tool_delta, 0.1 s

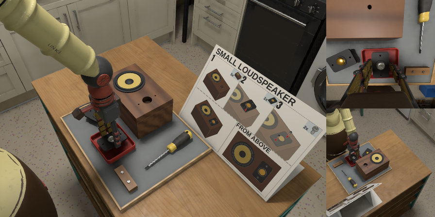R -170 744 553, 0 100 0, 62 0 -78, 55. Camera 803, 0 74 67, 100 0 0

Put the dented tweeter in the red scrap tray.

R499500501500500500516
